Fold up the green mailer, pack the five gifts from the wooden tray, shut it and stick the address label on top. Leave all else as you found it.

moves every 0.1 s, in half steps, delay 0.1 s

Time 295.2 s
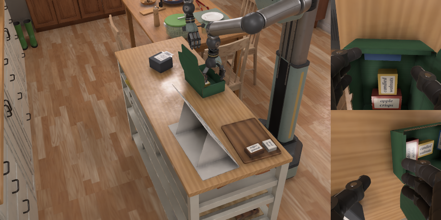C539 R519773749507592462535462414044t500469645i523530647m500530647r477530647e547675836 L542787676501600500406501465087t500546645i523458647m500441647r477441647e581681625

L497518514492466498500m500505500r500505500
L497526518490460499500
L499534517492464498500m500505500r500505500
L502540508495478499500m500505500r500505500
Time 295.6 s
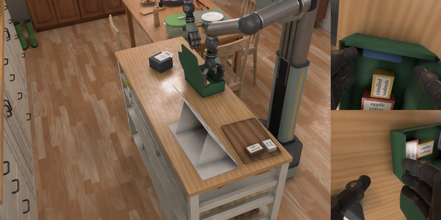C539 R519773749507592462535462414044t500469645i523530647m500530647r477530647e547675836 L541792679502600495417499444087t500550645i523452647m500445647r477445647e577686632

L504544500m500505500r500505500
L504540495t500498500i500501500m500501500r500501500
L502532496t500501500i500499500m500501500r500501500
L503518498t500499500i500501500m500502500r500502500
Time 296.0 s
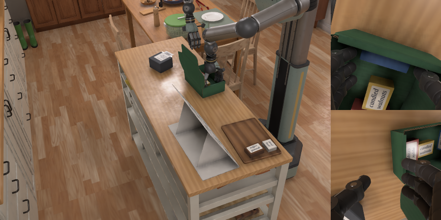C539 R519773749507592462535462414044t500469645i523530647m500530647r477530647e547675836 L541800680504600494421499439083t500550645i523451647m500450646r477450647e577691634

Lt500495500i500504500m500505500r500504500
L503498501t500499500i500501500m500501500r500501500
Lt500501500i500499500
hold
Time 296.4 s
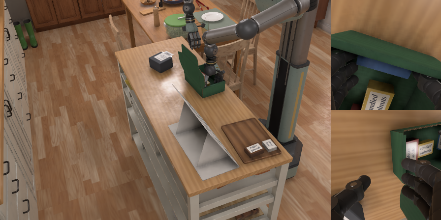C539 R519773749507592462535462414044t500469645i523530647m500530647r477530647e547675836 L541803680503600494421499439078t500548645i523453647m500452646r477452647e577693635

hold
Lt500498500i500504500m500504500r500504500
Lt500496500i500505500m500505500r500505500
Lm500505500r500505500
Lt500497500i500505500m500505500r500505500
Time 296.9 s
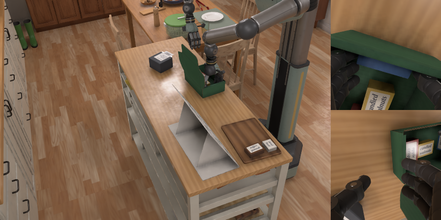C539 R519773749507592462535462414044t500469645i523530647m500530647r477530647e547675836 L541803680503600494421499439076t500548645i523455647m500455646r477455647e577693635

Lt500498500i500505500m500505500r500505500
Lt500498500i500505500m500505500r500505500
Lt500497500i500501500
Lt500498500i500501500m500501500r500501500
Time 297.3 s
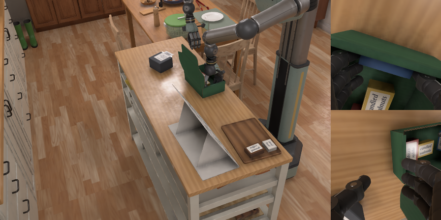C539 R519773749507592462535462414044t500469645i523530647m500530647r477530647e547675836 L541803680503600494421499439067t500546645i523458647m500461647r477460647e577693635

Lt500492500i500505500m500504500r500504500
Lt500485498i500509499m500507499r500507499
Lt500483498i500510499m500508499r500508499
Lt500482497i500515498m500509499r500509499
Lt500488499i500515499m500506500r500506500
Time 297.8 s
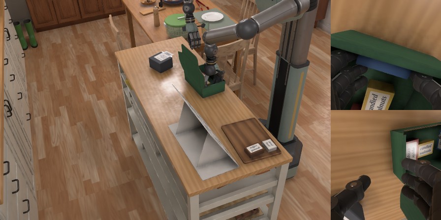C539 R519773749507592462535462414044t500469645i523530647m500530647r477530647e547675836 L541803680503600494421499439056t500540645i523456647m500467646r477467646e577693635

Lt500493499i500514499m500502500r500502500
L501498502t500496500i500512500m500498501r500498501
L499496510503500501500t500497500i500511500m500496501r500496501
L498496515t500498500
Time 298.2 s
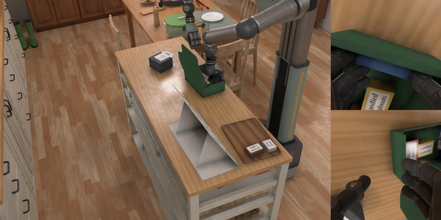C539 R519773749507592462535462414044t500469645i523530647m500530647r477530647e547675836 L541803680503600494421499439054t500541645i523456647m500470646r477470646e577693635

L495498519503500501500t500498500i500509500r500497500
L494500520504500502500t500498500m500498500
L494502520t500498500r500498500
L494506518504500502500
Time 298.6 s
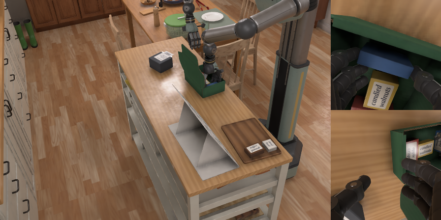C539 R519773749507592462535462414044t500469645i523530647m500530647r477530647e547675836 L539803685502600496421500439059t500543645i523457647m500466647r477467646e576693637

L496512516t500498500m500499500
L497516514
L496518509503500501500t500497500
L497518507504500502500t500495500i500509499m500501500r500501500
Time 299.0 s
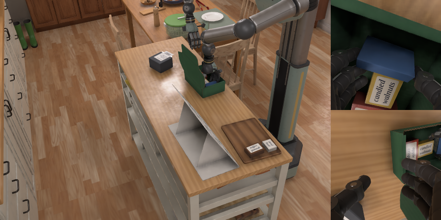C539 R519773749507592462535462414044t500469645i523530647m500530647r477530647e546675836 L537806689502600499421501439061t500544645i523458647m500465647r477466647e575696641

L499516505t500494500m500502500
L500514504501500502500
L501512502501500502500i500508500
L501510502t500495500i500507500m500501500
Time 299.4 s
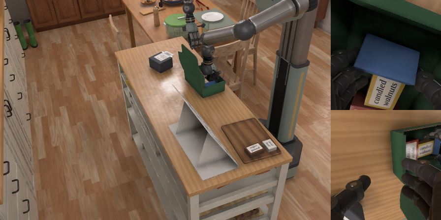C539 R519773749507592462535462414044t500469645i523530647m500530647r477530647e546675836 L536808690501600500421501438060t500544645i523458647m500466647r477466647e575697642

L502508499
Lt500496500r500499500
Lt500497500m500499500
Lt500498500m500500499
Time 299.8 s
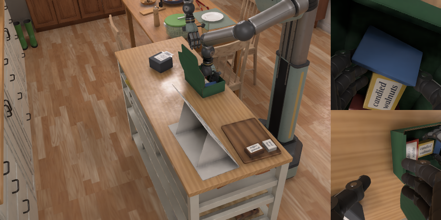C539 R518773749507592462535462414044t500469645i523530647m500530647r477530647e546675836 L536809691501600500421501439057t500541645i523463647m500466647r477466647e576698642

L505498497
L506498491
L508498486t500499500m500500501
L508498483
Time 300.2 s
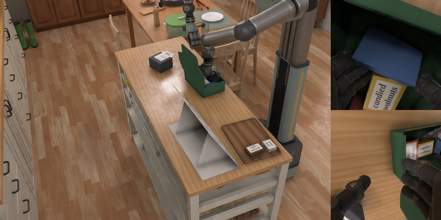C539 R519773749507592462535462414044t500469645i523530647m500530647r477530647e547675836 L537809689501600500421500439056t500541645i523464647m500467646r477466647e576698641

L507498484
L507500484
L508500486
L507498489
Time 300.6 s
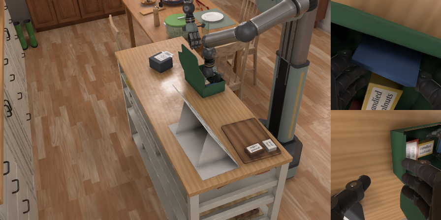C539 R519773749507592462535462414044t500469645i523530647m500530647r477530647e547675836 L538809686501600500421500439057t500541645i523464647m500466647r477466647e577698638

L506496491
Le498496501
hold
L502498499
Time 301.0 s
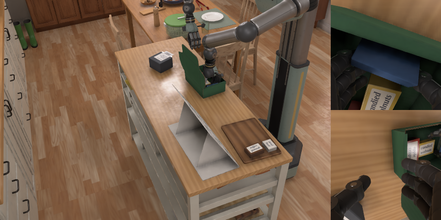C539 R519773749507592462535462414044t500469645i523530647m500530647r477530647e547675836 L538809685501600500421500439057t500541645i523464647m500466647r477466647e577697637

hold
L503498498500496500500
L504500495501492502500
L506500494501488502500r500501500
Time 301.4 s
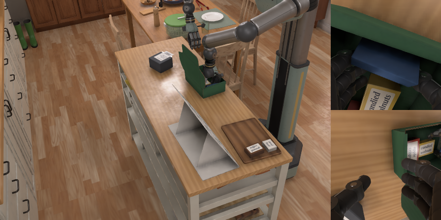C539 R519773749507592462535462414044t500469645i523530647m500530647r477530647e547675836 L538809685500600500423500436057t500541645i523465647m500466647r477466647e578697636

L506500494500486500500
L506498494500490500500
hold
hold
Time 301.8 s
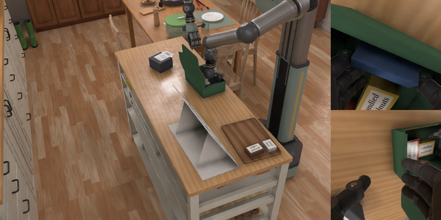C539 R519773749507592462535462414044t500469645i523530647m500530647r477530647e547675836 L539809684500600500428500431057t500541645i523465647m500466647r477466647e578698635

L502500499
hold
Li500497500m500495500r500495500
Lt500501500i500495500m500494500r500494500
Lt500505500i500491500m500490500r500490500
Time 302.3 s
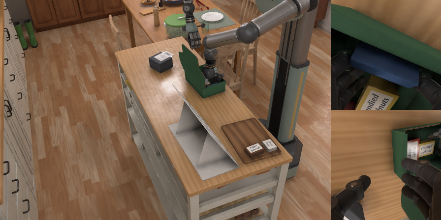C539 R519773749507592462535462414044t500469645i523530647m500530647r477530647e547675836 L539809684500600500428500431060t500541645i523463647m500463647r477463647e578698635

Lt500510500i500488500m500488500r500488500
Lt500511500i500489500m500488500r500488500
Li500492500
hold
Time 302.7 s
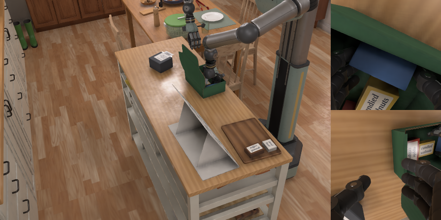C539 R519773749507592462535462414044t500469645i523530647m500530647r477530647e547675836 L539809684500600500428500431080t500549645i523452647m500452647r477452647e578698635

Li500497500
Li500497500
hold
hold
Li500498499
Li500498499
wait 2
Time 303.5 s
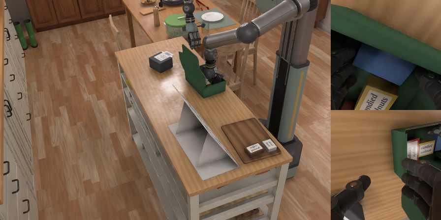C539 R519773749507592462535462414044t500469645i523530647m500530647r477530647e547675836 L539809684500600500428500431085t500552645i523449646m500449647r477449647e578698635

L504480500
L504460500
L503440498
L502426496i500501500
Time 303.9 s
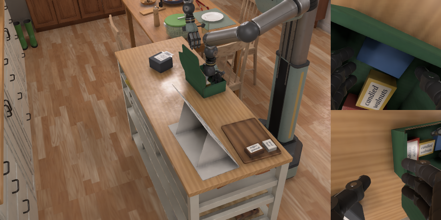C539 R519773749507592462535462414044t500469645i523530647m500530647r477530647e547675836 L539804684500600500428500431085t500552645i523448646m500449647r477449647e578696634

L502420499e495450489
L505426492
L522456459
L543482420
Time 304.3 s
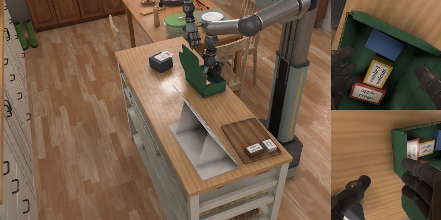C539 R519773749507592462535462414044t500469645i523530647m500530647r477530647e547675836 L540788682500600500428500431085t500552645i523448646m500449647r477449647e578686629

L556492396
L558492387502498499500
L558492387502494499500e571482421
L554492390499488498500
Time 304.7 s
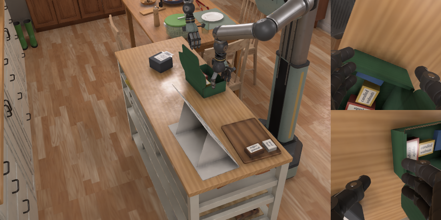C539 R519773748507592462535462414044t500469645i523530647m500530647r477530647e547675836 L552786656500600501429501429085t500552645i523448646m500449647r477449647e596681607

L550496390500480500500
L550500385500474500500
L547504385500468500500
L542508388500466500500
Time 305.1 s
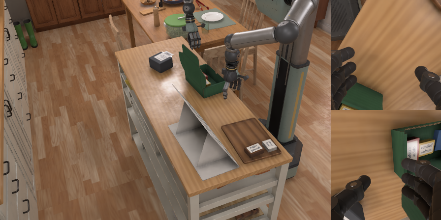C539 R519773749507592462535462414044t500469645i523530647m500530647r477530647e547675836 L562786635500600501441501419085t500552645i523448646m500449647r477449647e611680595

L543512387499464498500e576498468
L548512386499464498500e575494473
L549508384500464500500e573494477
L550506383500464500500
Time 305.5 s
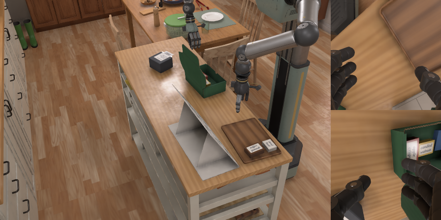C539 R519773748507592462535462414044t500469645i523530647m500530647r477530647e546675836 L571788610501600501465501406085t500552645i523448646m500449647r477449647e629680588

L547502385498466501500
L547506385498466501500
L549510388500466500500
L550510385499464498500
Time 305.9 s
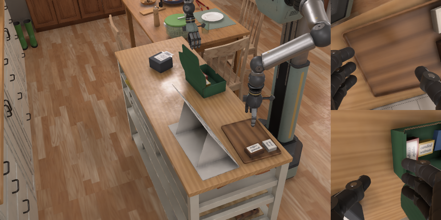C539 R519772748507592462535462414044t500469645i523530647m500530647r477530647e547676836 L582790584500600501491501400085t500552645i523448646m500449647r477449647e644680584

L550506385497464499500e521498499
L548504394498468501500
L539502418498474501500
L526502447500482500500
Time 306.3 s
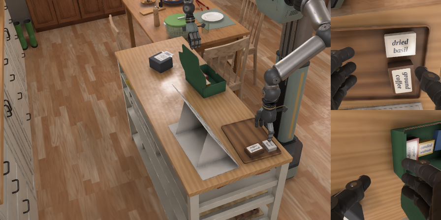C539 R519773748507592463535463414044t500469645i523530647m500530647r477530647e546675836 L593792558500600501518501402085t500552645i523448646m500449647r477449647e651680584

L512500474500490500500
L503498493
hold
hold
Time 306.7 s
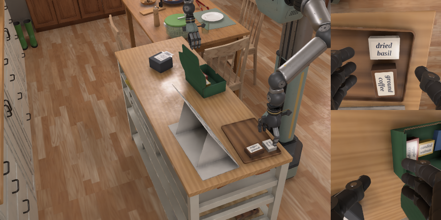C539 R519773748507592463535463414044t500469645i523530647m500530647r477530647e546675836 L594792554500600501523501403085t500552645i523448646m500449647r477449647e650681584

hold
hold
L500498504
hold
L500498504
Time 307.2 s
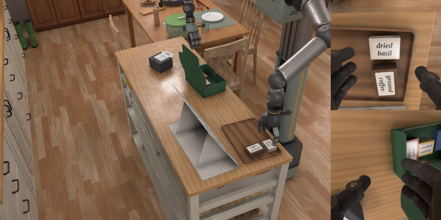C539 R519773748507592463535463414044t500469645i523530647m500530647r477530647e546675836 L594792554500600501523501403085t500552645i523448646m500449647r477449647e650681584

hold
hold
hold
L509516506500494500500t500497500i500505501m500502500r500503500
L514536508500488500500t500496500i500506501m500504500r500505500
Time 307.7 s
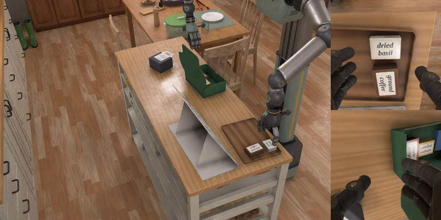C539 R519773748507592463535463414044t500469645i523530647m500530647r477530647e546675836 L594792555500600501523501403085t500552645i523448646m500449647r477449647e650681584

L516550507500488500500i500506500
L511554507498490501500t500497500i500504500m500504500r500505500
L506548506498494501500i500504500m500504500r500504500
L500536504t500498500m500504500
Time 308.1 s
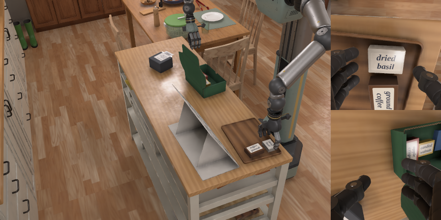C539 R519773748507592463535463414044t500469645i523530647m500530647r477530647e546675836 L596803556500600501531501405078t500549645i523455647m500453647r477454647e649685584

L499518503t500497500
Lt500497500
Lt500497500i500502500m500502500r500503500
Lt500501500i500500499m500501500r500501500
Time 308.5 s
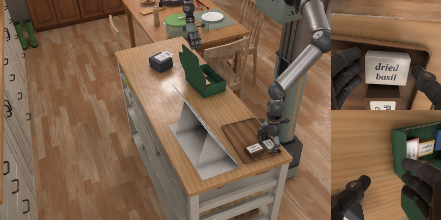C539 R519773748507592463535463414044t500469645i523530647m500530647r477530647e546675836 L596808556500600501532501405073t500547645i523457647m500456647r477456647e647688585

Lt500498500i500502500m500502500r500502500
Lt500494500i500504500m500505500r500504500
Lt500491500i500508500m500509500r500508500
L502498503t500489500i500505500m500510500r500505500
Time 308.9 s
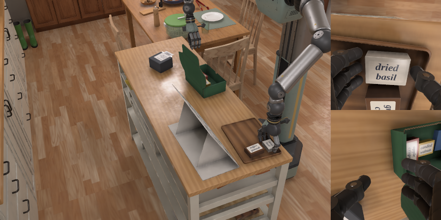C539 R519773748507592463535463414044t500469645i523530647m500530647r477530647e546675836 L596808556500600501532501405063t500542645i523461647m500461647r477461647e647688585

Lt500495500i500505500m500505500r500505500
Lt500501500i500505500m500500499r500505500
L501492502t500496499i500502500m500503499r500502500
L501470502t500490498i500503499m500505499r500503499
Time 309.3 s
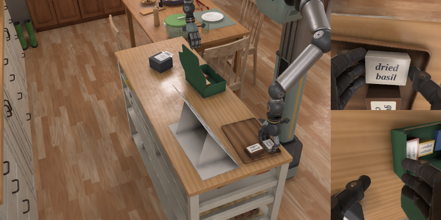C539 R519773748507592463535463414044t500469645i523530647m500530647r477530647e546675836 L596808556500600501532501405058t500540645i523465647m500464647r477465647e647688585

L500450507t500485497i500504499m500507499r500504499
L491440531500508500500i500505499
L479440562500520500500i500507499m500508499r500506499e511474495
L465456589499532498500e495480499
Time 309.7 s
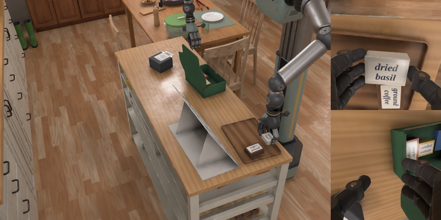C539 R519773748507592463535463414044t500469645i523530647m500530647r477530647e546675836 L595797561499600500527501404055t500537645i523465646m500465646r477465646e651684584

L456472604499538498500e477490500
L450478615502540499500e466494502
L450480617502542499500e455494504
L454486617500542500500e440496506
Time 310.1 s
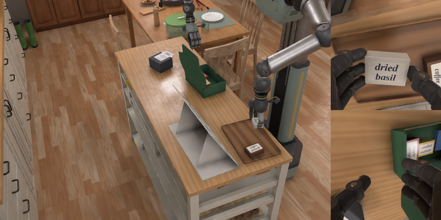C539 R519773748507592462535463414044t500469645i523530647m500530647r477530647e546675836 L583791587500600500494500400055t500537645i523465646m500465646r477465646e646680584

L456488616500540500500
L454490620502540499500
L453494622502542499500
L452494621501542502500
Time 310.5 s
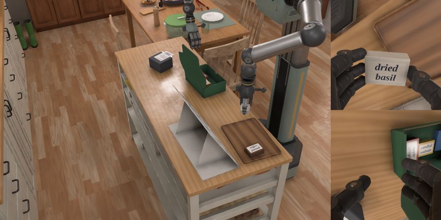C539 R519773748507592463535463414044t500469645i523530647m500530647r477530647e547675836 L573789613501600500463501407055t500537645i523465646m500465646r477465646e631680587

L450492617501542502500e402500536
L452490614502540499500
L450488615500540500500
L452490614500538500500
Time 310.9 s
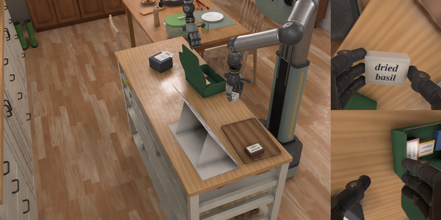C539 R519773748507592462535463414044t500469645i523530647m500530647r477530647e547676836 L562788635501600501439501421055t500537645i523465646m500465646r477465646e615680593

L452492614501536502500
L448496611501530502500
L446500608500526500500e412506586
L446500610500524500500e416502596
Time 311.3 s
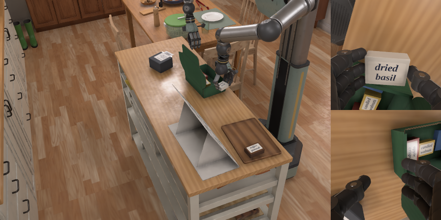C539 R519773749507592462535462414044t500469645i523530647m500530647r477530647e547675836 L549787663501600500420501440055t500537645i523465646m500465646r477465646e590682612

L448500611501522502500
L449500613501522502500
L451498605501520502500
L460500581500516500500
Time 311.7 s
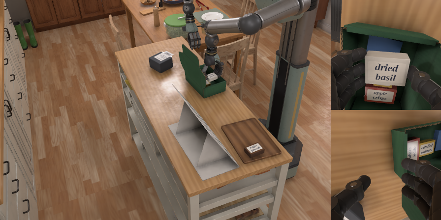C539 R519773749507592462535462414044t500469645i523530647m500530647r477530647e546675836 L539787685501600500412501453055t500537645i523465646m500465646r477465646e579683628

L473502556500512500500
L488502526
L499500505
hold
